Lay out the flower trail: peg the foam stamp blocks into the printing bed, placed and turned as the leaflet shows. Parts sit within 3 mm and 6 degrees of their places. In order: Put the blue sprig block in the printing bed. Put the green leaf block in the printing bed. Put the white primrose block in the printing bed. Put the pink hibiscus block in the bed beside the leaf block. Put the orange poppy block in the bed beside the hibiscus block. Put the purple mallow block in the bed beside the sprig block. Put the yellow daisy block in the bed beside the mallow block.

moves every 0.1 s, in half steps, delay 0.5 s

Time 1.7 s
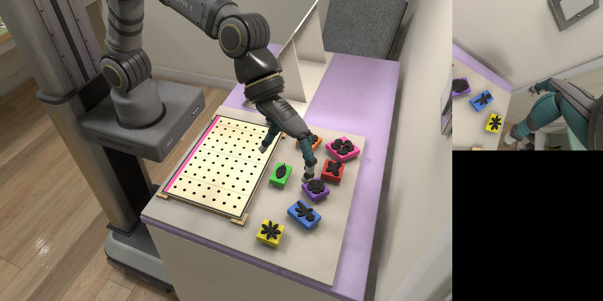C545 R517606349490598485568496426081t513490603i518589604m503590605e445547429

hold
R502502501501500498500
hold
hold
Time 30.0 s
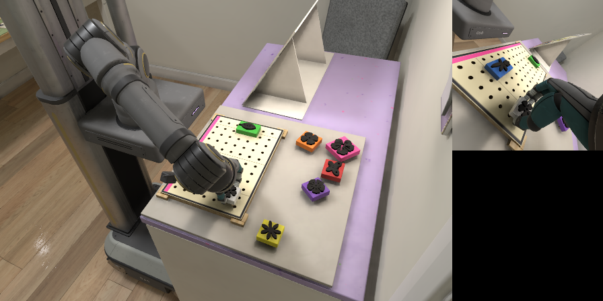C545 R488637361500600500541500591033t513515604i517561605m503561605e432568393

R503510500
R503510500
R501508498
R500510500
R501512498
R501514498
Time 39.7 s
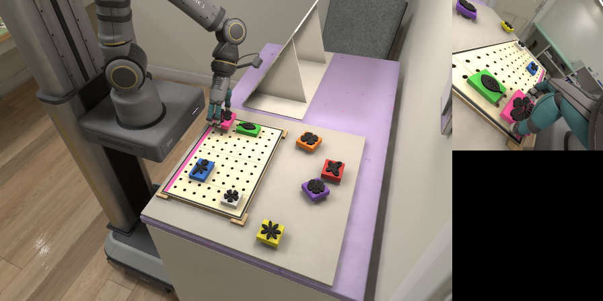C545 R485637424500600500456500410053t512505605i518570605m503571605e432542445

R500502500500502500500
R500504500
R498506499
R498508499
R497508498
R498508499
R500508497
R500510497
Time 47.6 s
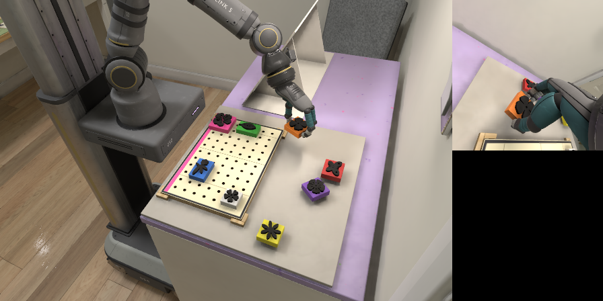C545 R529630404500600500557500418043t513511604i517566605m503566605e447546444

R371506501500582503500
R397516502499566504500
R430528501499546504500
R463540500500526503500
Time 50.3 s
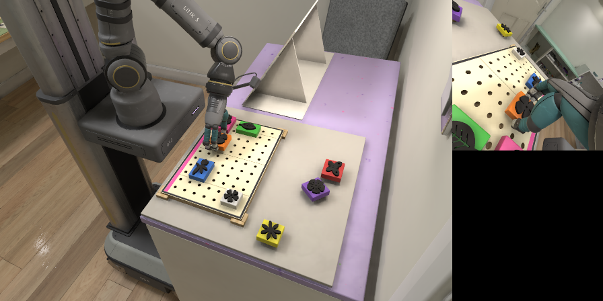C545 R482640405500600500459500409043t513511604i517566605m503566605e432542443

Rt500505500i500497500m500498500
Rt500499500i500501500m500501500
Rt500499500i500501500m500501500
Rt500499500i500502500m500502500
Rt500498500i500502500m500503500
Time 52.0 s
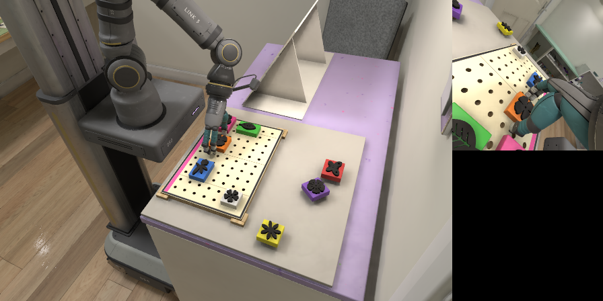C545 R482640405500600500459500409058t513505605i518574605m504577605e433542443

R611498418500448500500
R617498417498448499500e588522505
R617498417498446499500
R621496415498446499500
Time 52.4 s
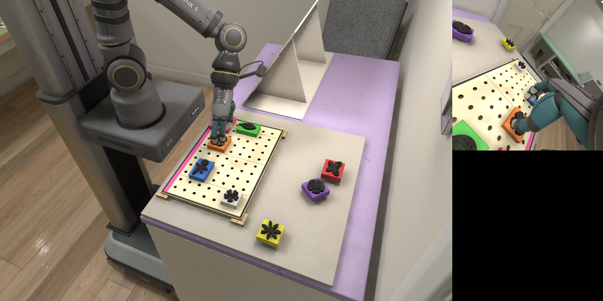C545 R489630400500600501468501405050t513509605i518570605m503574605e430542442

R621498412498446499500
R617500414500448497500
R609502421500452497500
R588502433500460497500
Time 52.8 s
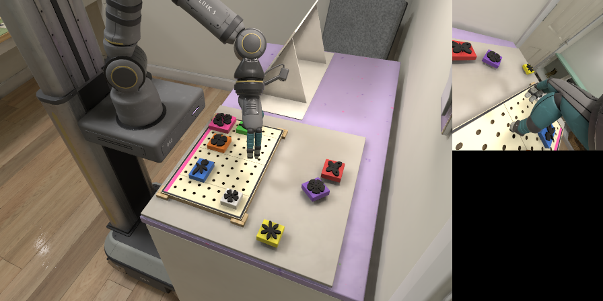C545 R507630387499600501496501400053t513506605i518572605m504572605e442544443

R568506448500470497500
R541524468500482497500
R521542485
R505540496
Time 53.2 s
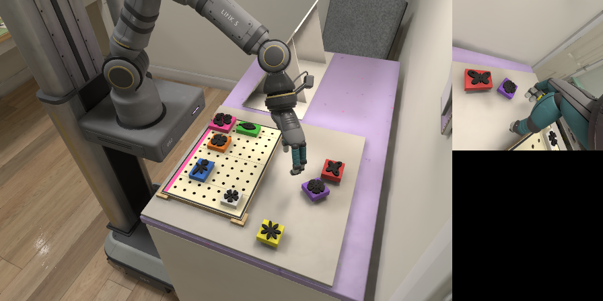C545 R525629374498600501525501403054t513506605i518572605m504572605e456550439

R500526500
hold
hold
hold
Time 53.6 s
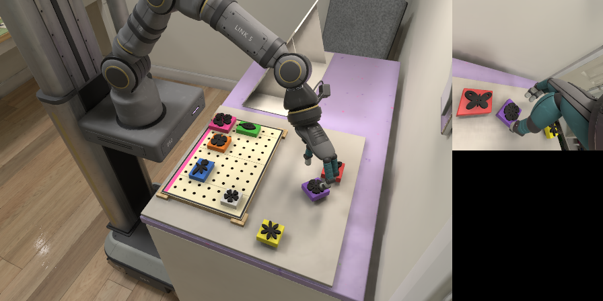C545 R536631366499600500540501408054t513506605i518572605m504572605e463557432

R500516497
R498532496
R498542496
R497540498
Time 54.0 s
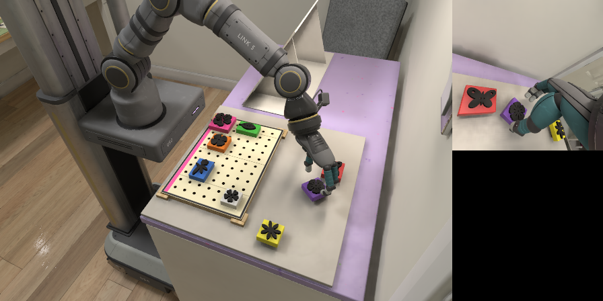C545 R536635366500600500540500409054t513506605i518572605m504572605e465558431

R498526499
hold
hold
Rt500502500i500497500m500497500
Rt500504500i500494500m500495500
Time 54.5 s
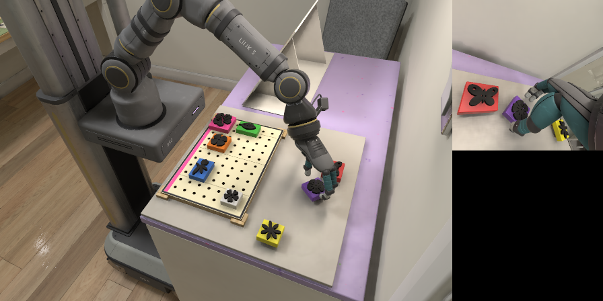C545 R536639365499600500540500409054t513506605i518572605m504572605e466559431

Rt500504500m500495500
Rt500504500i500495500m500495500
Rt500504500i500495500m500495500
Rt500504500i500495500m500495500
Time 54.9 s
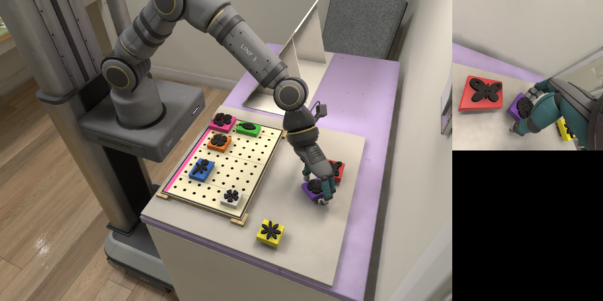C545 R536642365500600500540500408053t513506605i518572605m504572605e467561431

Rt500499500i501500500m500498500
Rt500507499i500497499
Rt501515498i500492499m500497499
Rt501521496i499488498m500495498
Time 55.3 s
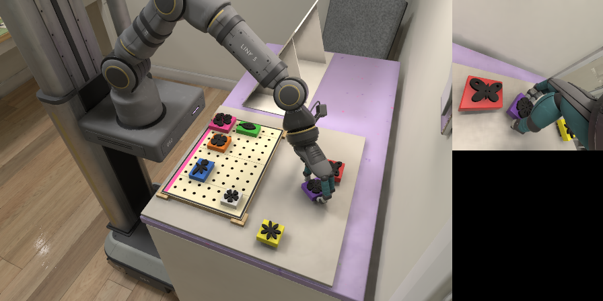C545 R536642365500600500540500408043t513510605i518566605m504566605e467561431

Rm500494498
Rt501520496i499486497m500492498
hold
R500484497
R500458497
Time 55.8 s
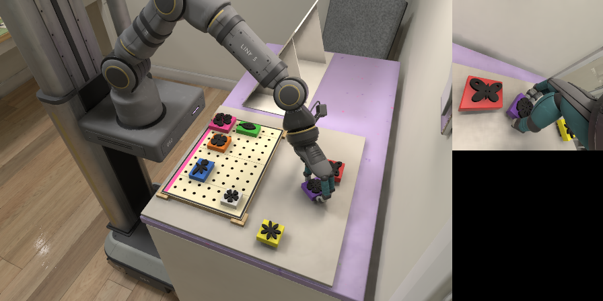C545 R536642365500600500540500408040t513512604i518564605m504565605e467561431

R493436500500508500500
R480428503500524500500
R463440513500550500500
R447458526500578500500
R434474534500598500500
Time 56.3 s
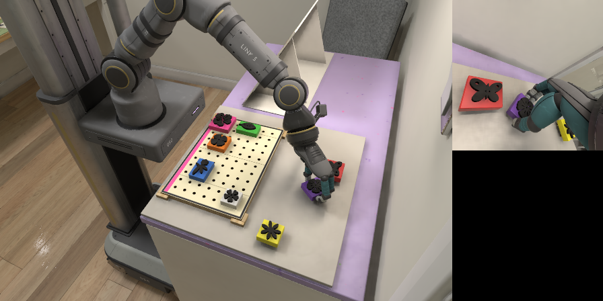C545 R536642365500600500540500409039t512513604i517564605m503564605e467560431

R427486536500610500500
R423492535499612502500
R424498534499614502500
R424500536500614503500
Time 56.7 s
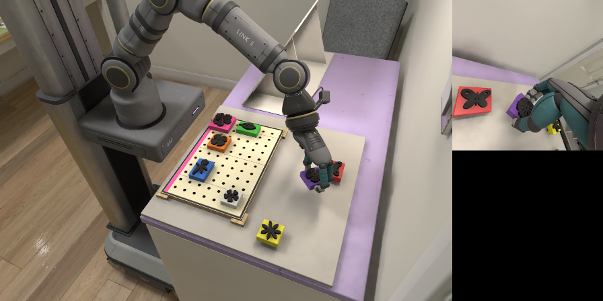C545 R534632366500600500531500405039t512513604i517564605m503564605e464557433

R427502539500614503500
R425502542502614501500
R424502544500614503500
R421500541502614501500
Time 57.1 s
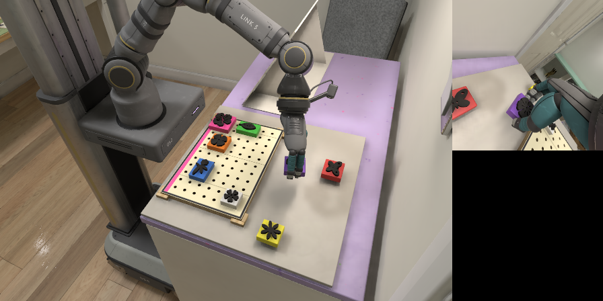C545 R523629371501600500476501403039t512513604i517564605m503564605e465557440

R420500539502614501500
R423500535502610501500
R427500533502606501500
R436502530502592501500
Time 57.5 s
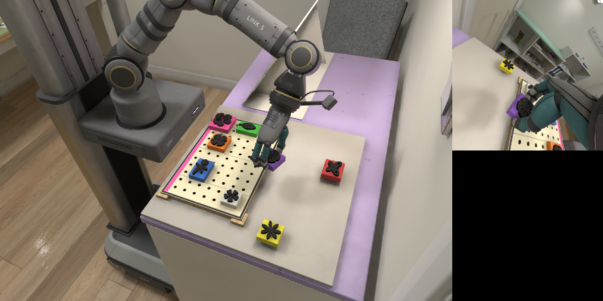C545 R513629376501600500429501430039t512513604i517564605m503564605e469560441

R451508524502576501500
R467518515502552501500
R481534506
R489540502502512501500
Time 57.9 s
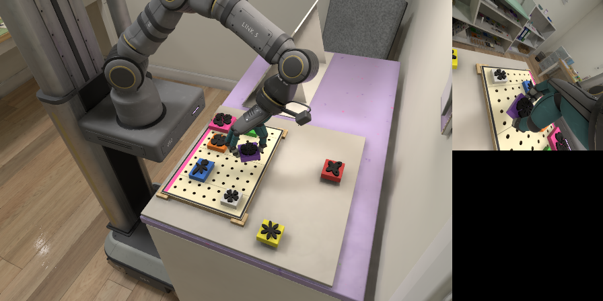C545 R499629384501600500400501492039t512513604i517564605m503564605e469560440

R494538501
R496526499
R497514500
hold
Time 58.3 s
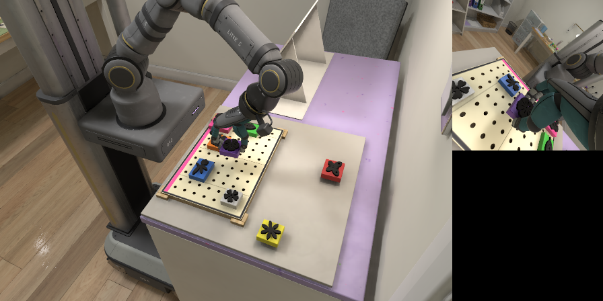C545 R490630388501600499407501537039t512513604i517564605m503564605e467559438

hold
hold
hold
R501502498
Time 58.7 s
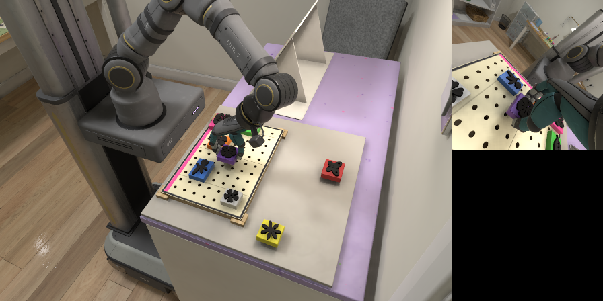C545 R489636388500600500409500542039t512513604i517564605m503564605e469561437

R501506498500498500500
R500510497
R500512497
R498512499
R498512499
R498510499
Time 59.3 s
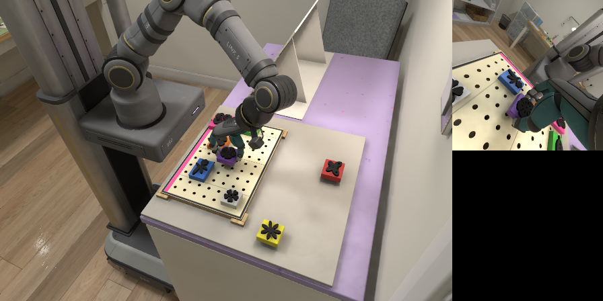C545 R488637388500600500409500542039t512513604i517564605m503564605e469561437

R498510499
R500508500
R500510500
R500510500
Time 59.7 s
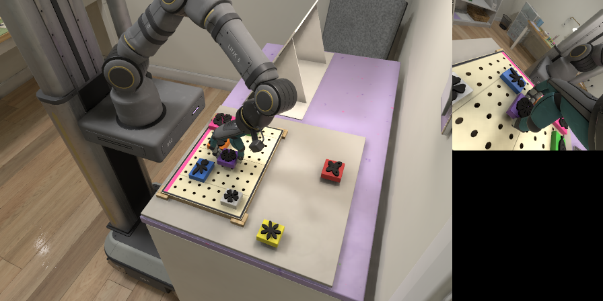C545 R488639388500600500409500541039t512513604i517564605m503564605e470561437

hold
hold
hold
Rt501515497i500490498m500495499
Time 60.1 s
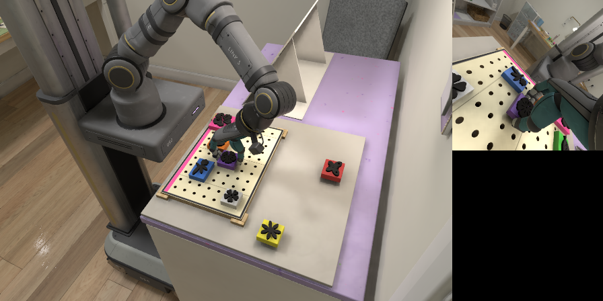C545 R488640388500600500409500541039t512513604i517564605m503564605e470562437

Rt500505500i500497500m500498500
Rt500499500i500501500m500501500
Rt500499500
Rt500499500i500502500m500502500
Rt500498500i500502500m500503500
Rt500495500i500506500m500506500
Rt500496500
R500500497t500498500
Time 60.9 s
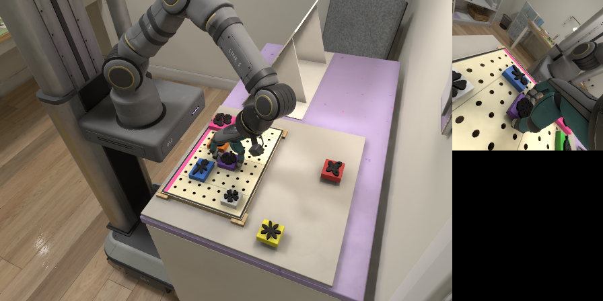C545 R488641388500600500409500541040t512511604i517564605m503564605e471562437

hold
R500496497
R498470499
R500444497500496500500i500501500m500501500
R508432481500482500500
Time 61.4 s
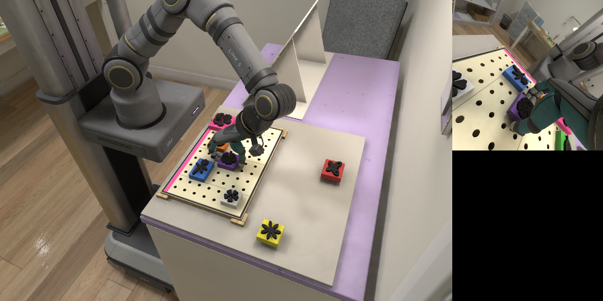C545 R488641388500600500409500541052t512506604i517571605m503571605e471562437

R520438458500462500500
R537458425500432500500
R548474399500408500500
R557486381500392500500
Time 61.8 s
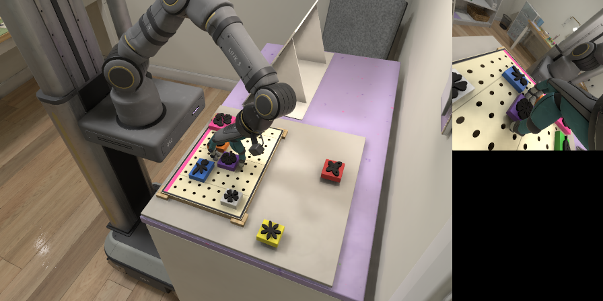C545 R488639388500600500409500541052t512506604i517571605m503571605e470562437

R558492372499386502500
R556498368499382502500
R552500367498382499500
R545502372498386499500
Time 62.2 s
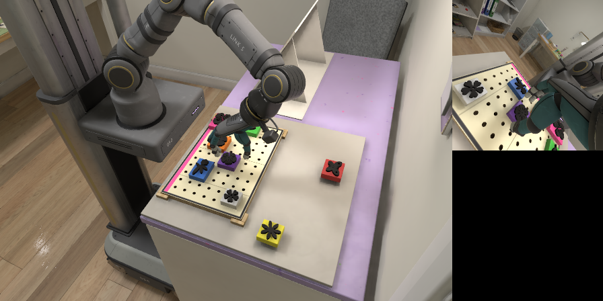C545 R491631383501600500403501525053t512506604i517572605m503572605e469561436

R542500380498396499500
R536500400498414499500
R529502422498434499500
R518522451497458498500
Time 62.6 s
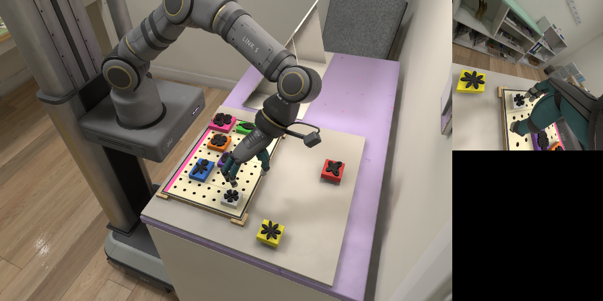C545 R501629361500600501409500458053t512506604i517572605m503572605e472565432

R509540474
R503540490
R500526497
hold
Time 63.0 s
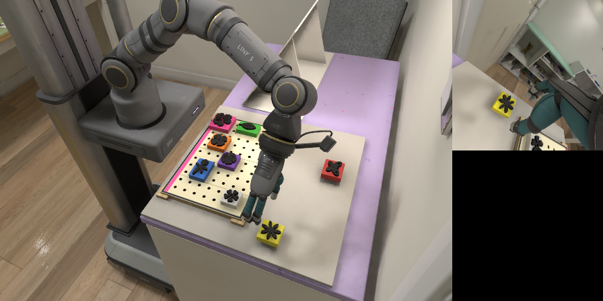C545 R507629343499600501445500417053t512506604i517572605m503572605e471566426

hold
hold
R503518502
R505534504
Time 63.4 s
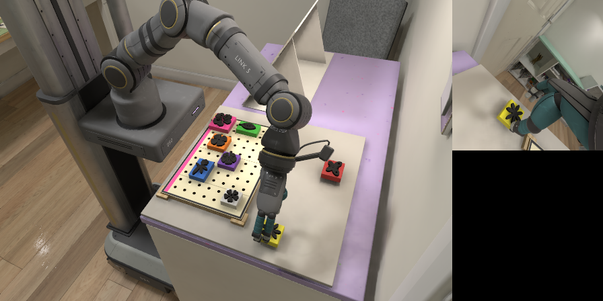C545 R509634338500600500456500410053t512506604i517572605m503572605e471567423

R506544505
R504538505
R500524503
R499512502
hold
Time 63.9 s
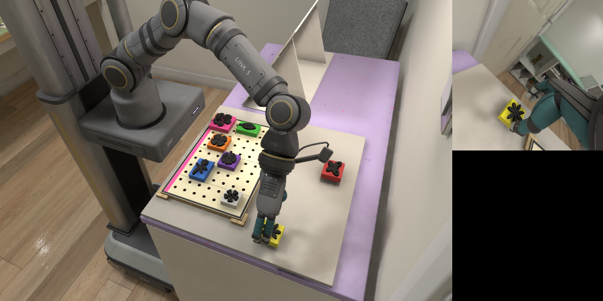C545 R509635338500600500456500410053t512506604i517572605m503572605e471568423

Rt500503500i501497500m500497500
Rt500505500i501495500m500495500
Ri500495500
Rt500505500i500495500m500495500
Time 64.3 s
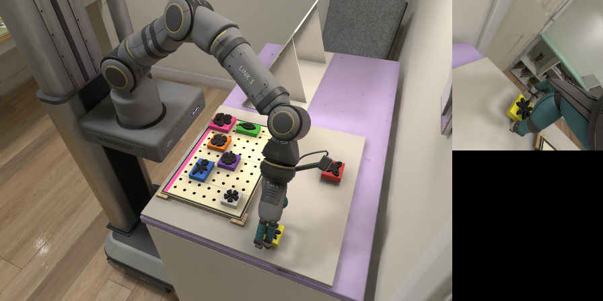C545 R509642339500600500456500410053t512506604i517572605m503572605e473570423

Rt500504500i500495500m500495500
Rt500504500i500495500m500495500
Rt501503500i500499500m501500500
Rt501511499i500495500m500499500
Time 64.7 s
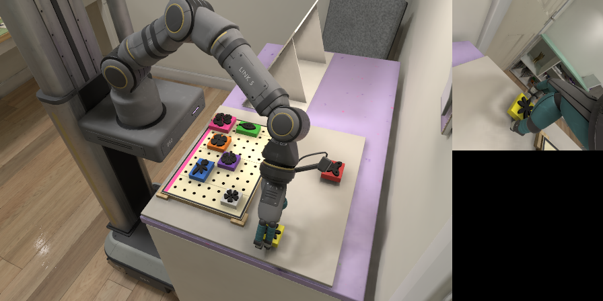C545 R509642339500600500456500410049t512508604i518569605m503570605e473570423

Rt501518497i499491499m500496499
Rt501519497i499488498m500494499
Rt501520496i499486497m500492498
Rm500491498
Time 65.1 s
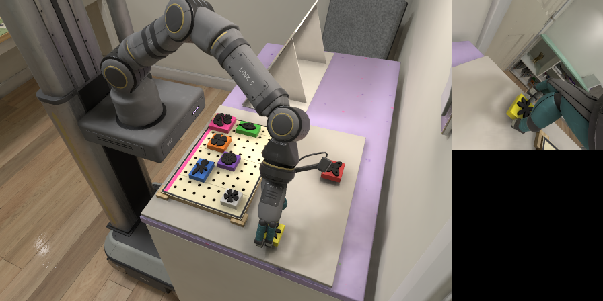C545 R509642339500600500456500410041t512511605i518565605m503565605e473570423

Ri500486497
R500484500
R500458500
R496436509500510500500
R488430521500526500500
R475442541502554501500
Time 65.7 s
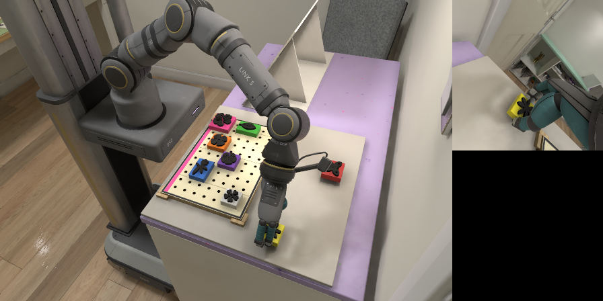C545 R509642339500600500456500410039t513513605i517564605m503565605e473570423

R463460562503580500500
R453478579502602501500
R448492588500614500500
R448498593502618501500
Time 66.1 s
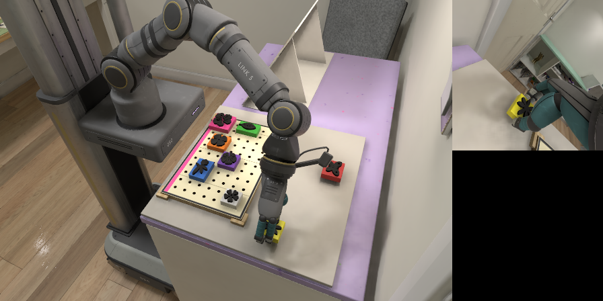C545 R509637339500600500456500410039t512513605i518564605m503565605e472568423

R448500593502618501500
R447498590502616501500
R448498586502610501500
R455500576502596501500
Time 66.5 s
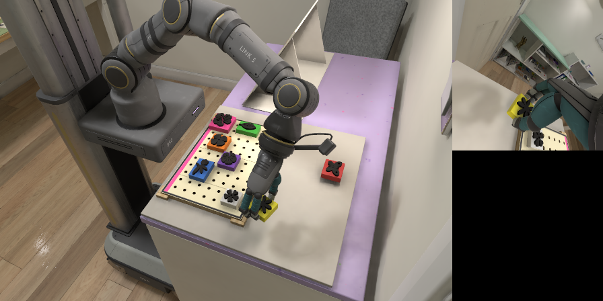C545 R504630348501600500427501432039t512513605i518564605m503565605e472567426

R463506562503578502500
R476518544503554502500
R486532522503532502500
R494538508
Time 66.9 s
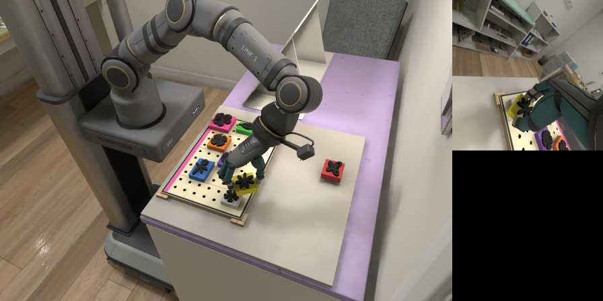C545 R497629360501600500402501482039t512513605i518564605m503565605e473568428

R497536500
R500524500
R500512500
hold
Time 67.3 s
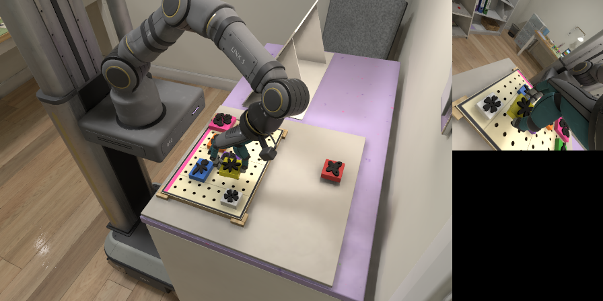C545 R490630373500600499407501536039t512513605i518564605m503565605e471566429

hold
hold
hold
R498502499500498500500
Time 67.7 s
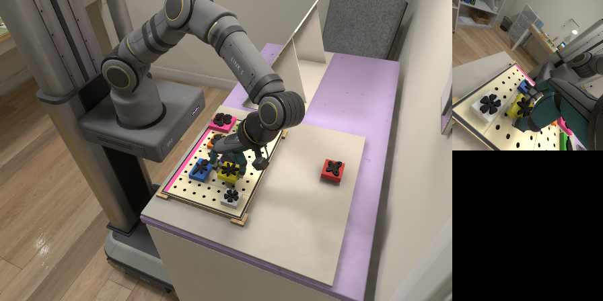C545 R489636374500600500409500542039t512513605i518564605m503565605e473567428

R498504499
R498508499
R498512499
R498514499
R498512499
R498510499
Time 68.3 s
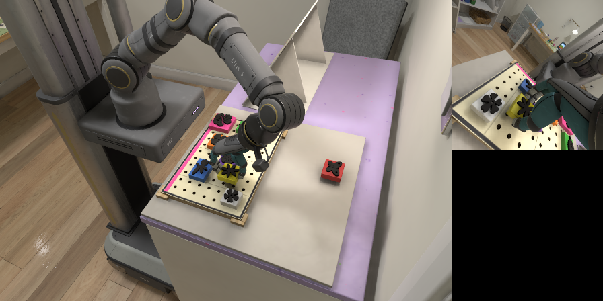C545 R489636374500600500409500541039t512513605i518564605m503565605e473568428

R498508499
R498508499
R498510499
R498512499
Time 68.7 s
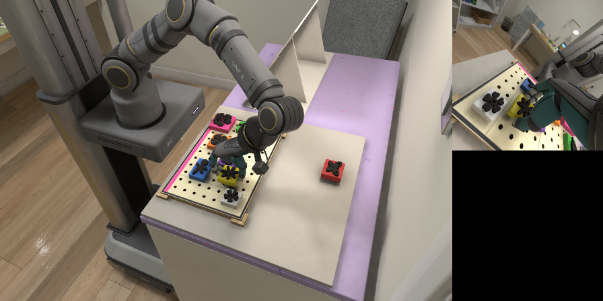C545 R489638374500600500409500541039t512513605i518564605m503565605e473568428

hold
hold
hold
Rt500516498i500490499m500495499
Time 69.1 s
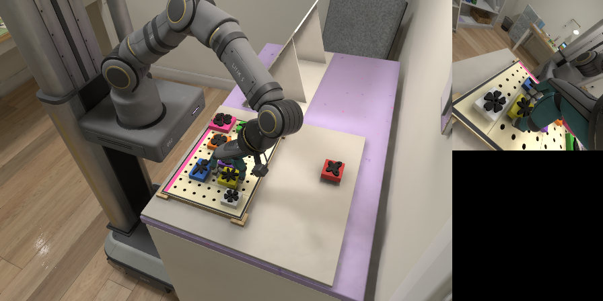C545 R489640374500600500409500541039t513513605i518564605m503564605e473568428

Rt500505500i500497500m500498500
Rt500499500i500501500m500501500
R500502500t500499500i500501500
Rt500499500i500502500m500502500
Rt500498500i500502500m500503500
Rt500495500i500506500m500506500
hold
